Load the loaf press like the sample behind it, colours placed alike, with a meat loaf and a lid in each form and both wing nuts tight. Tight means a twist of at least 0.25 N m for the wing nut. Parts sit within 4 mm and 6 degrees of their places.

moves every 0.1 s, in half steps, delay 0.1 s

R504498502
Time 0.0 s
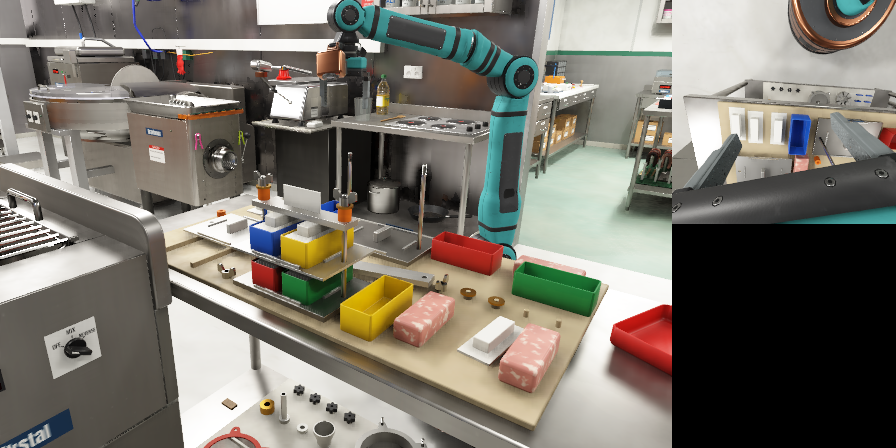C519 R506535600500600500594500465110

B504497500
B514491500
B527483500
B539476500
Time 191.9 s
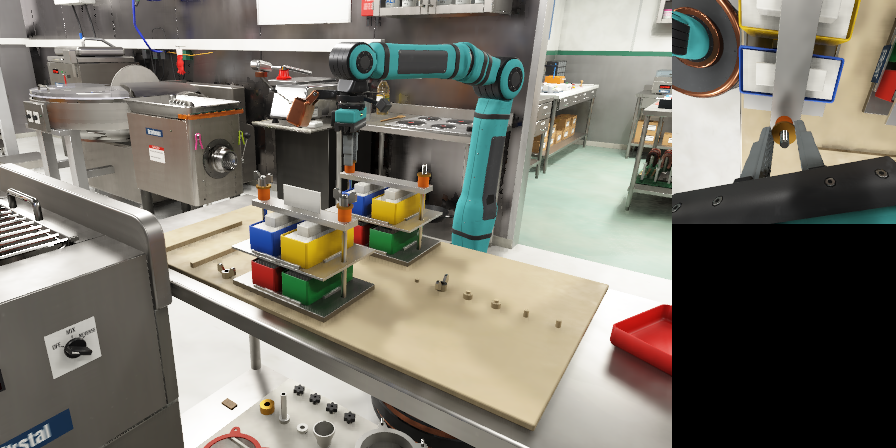C519 R509562542500600500470500405027

hold
hold
R502498502500500500514
R502498502500500500512
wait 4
R500456500
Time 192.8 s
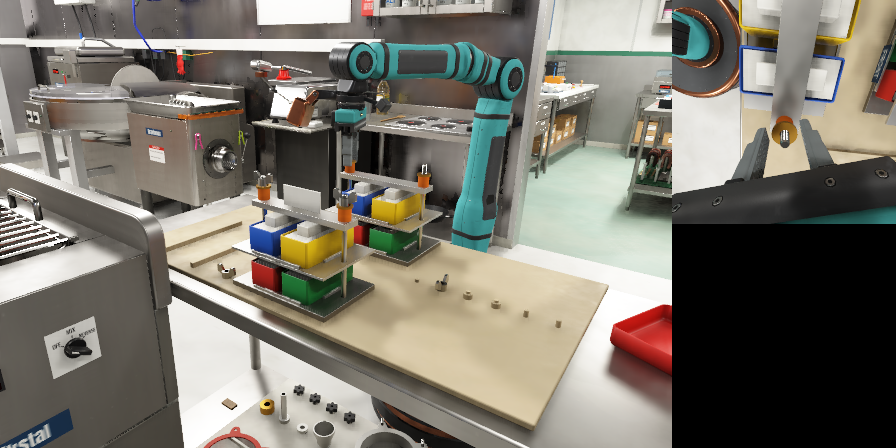C519 R509562542500600500470500405039

R492422498498500500500
R461424483496508496500
R423458464494516490500
R394492447492522486500
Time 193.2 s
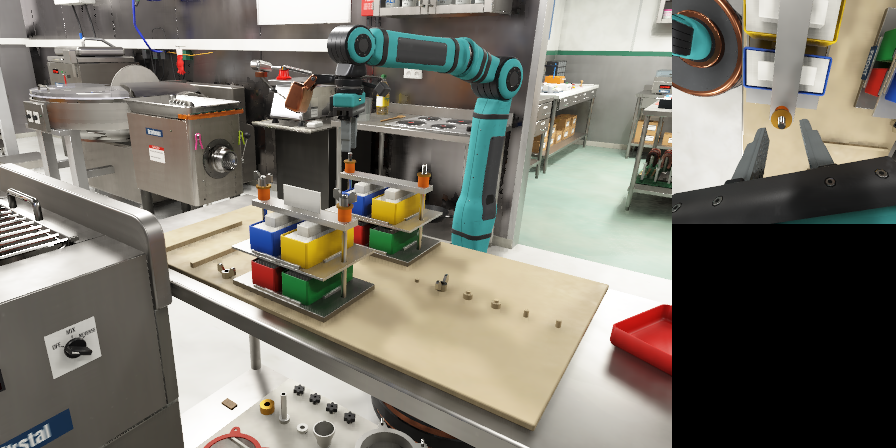C519 R505551540501600498467499406039

R388506442493522484495
R392514443492522486500
R398520441492522486500
R402528437490522486500
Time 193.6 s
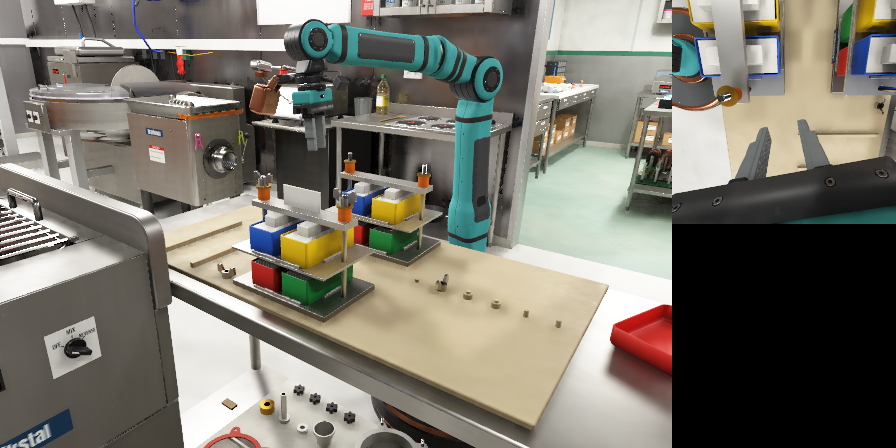C519 R486552531509599494456499410034

R404534435490522486500
R408540435490522488500
R412544435492522488500
R416550433492522488500
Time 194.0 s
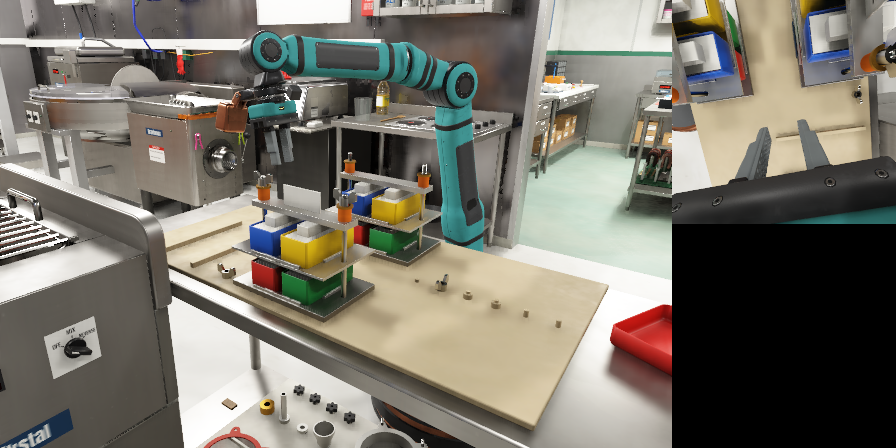C519 R468558518517598487443499418034

R420556429494518490500
R426564428496512494500
R432570428
R442578428
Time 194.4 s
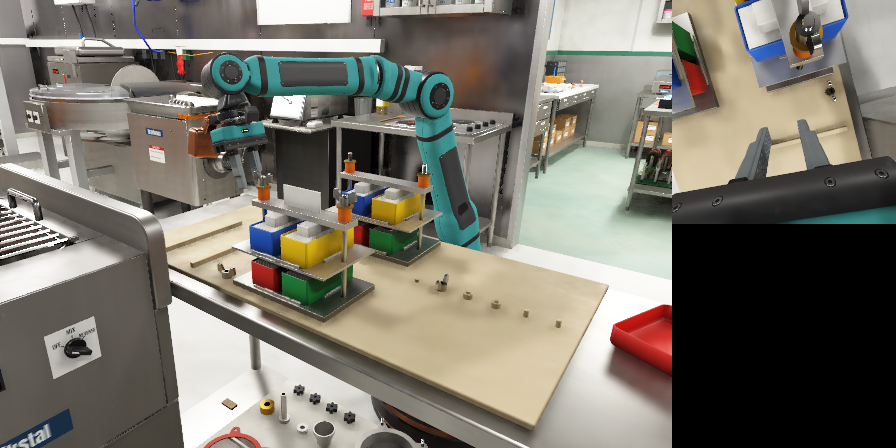C519 R451570504522596481434501425034

R452584428
R466590429
R476590429
R490580440
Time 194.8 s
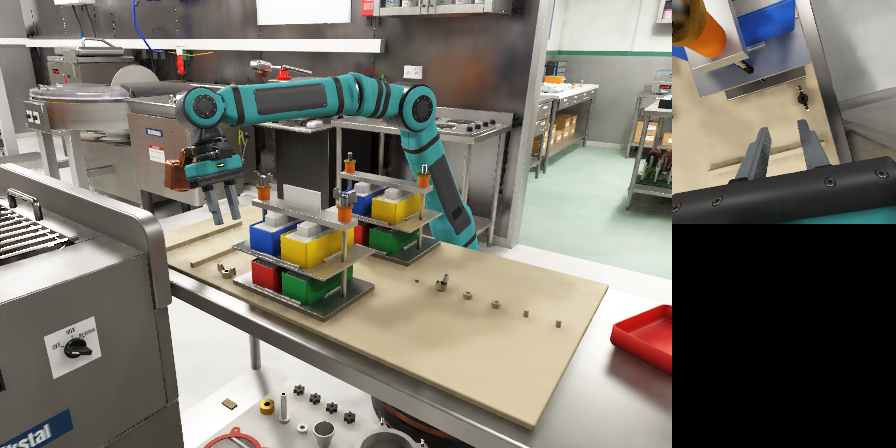C519 R442587490522596481434501425034

R499562454
R505534474
hold
hold
